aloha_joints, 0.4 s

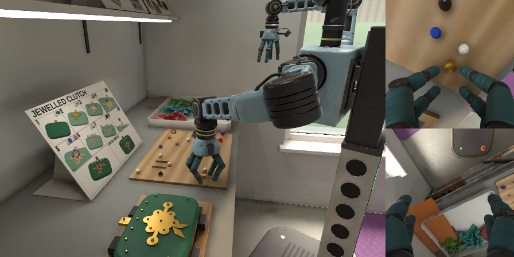R joints -1 140 24 114 -36 85 123, 365 -248 327, 0 0 -100, 0 100 0, 112, tips 19 -66 131, 19 66 131, -19 66 131, -19 -66 131. L joints 81 113 -102 137 -103 75 -96, 258 401 30, -2 1 -100, -53 -85 0, 30, tips 18 23 131, 19 -23 131, -19 -23 131, -19 24 131. Torso joints 628. Base. Camera -167 1001 476, 58 -73 -36, -78 -62 0
[1.410, 1.968, -1.783, 2.394, -1.801, 1.307, -1.672, 0.27, 0.018, 0.023, 0.131, 0.019, -0.023, 0.131, -0.019, -0.023, 0.131, -0.019, 0.024, 0.131, -0.021, 2.446, 0.421, 1.994, -0.636, 1.477, 2.154, 1.00, 0.019, -0.066, 0.131, 0.019, 0.066, 0.131, -0.019, 0.066, 0.131, -0.019, -0.066, 0.131, 0.628, 0.000, 0.000, 0.000]

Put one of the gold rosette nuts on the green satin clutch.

[1.399, 1.957, -1.796, 2.386, -1.816, 1.287, -1.664, 0.27, 0.018, 0.023, 0.131, 0.019, -0.023, 0.131, -0.019, -0.023, 0.131, -0.019, 0.024, 0.131, -0.021, 2.447, 0.421, 1.993, -0.636, 1.477, 2.155, 1.00, 0.019, -0.066, 0.131, 0.019, 0.066, 0.131, -0.019, 0.066, 0.131, -0.019, -0.066, 0.131, 0.628, 0.000, 0.000, 0.000]
